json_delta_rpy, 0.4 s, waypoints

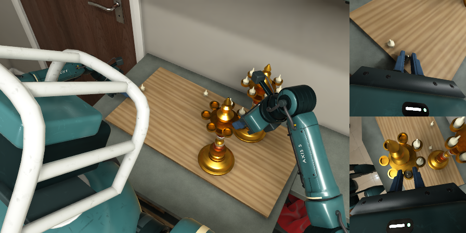R 488 -143 258, 14 52 -85, 97 -25 0, 26. L 566 311 35, 36 -61 -71, -86 -51 0, 17. Base. Camera -52 -268 927, 53 33 -78, 53 -85 0

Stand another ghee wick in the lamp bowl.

{"right": {"position": {"x": -0.7, "y": -4.6, "z": 14.5}}, "left": {"position": {"x": -0.1, "y": -0.6, "z": 18.8}, "rotation": {"roll": 0.1, "pitch": 0.0, "yaw": 0.0}, "grip": 0.07}}
